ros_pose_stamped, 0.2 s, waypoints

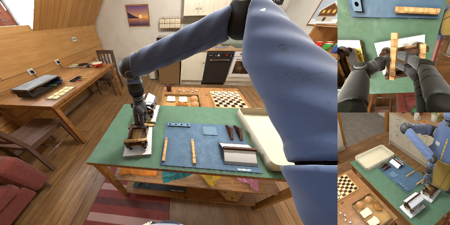R 633 166 964, -4 0 -100, -99 10 4, 13, tips 0 -19 176, 15 16 178, -15 17 178. Base. Camera 141 -27 1478, 76 5 -65, 4 -100 -2
pose: {position: {x: 0.6329, y: 0.1660, z: 0.9639}, orientation: {x: 0.669, y: -0.743, z: -0.014, w: 0.013}}
gripper: {position: 0.0131}
thumb: {thumb_x: 0.0000, thumb_y: -0.0191, thumb_z: 0.1763}
index: {index_x: 0.0152, index_y: 0.0163, index_z: 0.1777}
middle: {middle_x: -0.0152, middle_y: 0.0166, middle_z: 0.1776}
base: {forward: 0.0000, left: 0.0000, turn_left: 0.000}

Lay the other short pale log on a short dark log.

pose: {position: {x: 0.6526, y: 0.2148, z: 0.9483}, orientation: {x: 0.746, y: -0.666, z: -0.018, w: 0.012}}
gripper: {position: 0.0009}
thumb: {thumb_x: 0.0000, thumb_y: -0.0084, thumb_z: 0.1722}
index: {index_x: 0.0152, index_y: 0.0090, index_z: 0.1752}
middle: {middle_x: -0.0152, middle_y: 0.0084, middle_z: 0.1747}
